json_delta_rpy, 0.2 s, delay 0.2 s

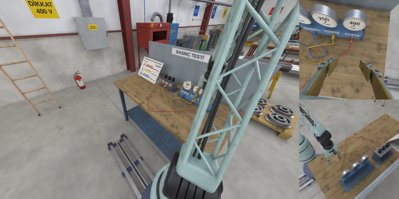R 250 -591 178, 0 -12 -99, -100 -1 0, 90. Base. Camera 46 154 716, 60 -50 -62, -65 -76 0

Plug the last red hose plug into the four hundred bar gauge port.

{"done": true}
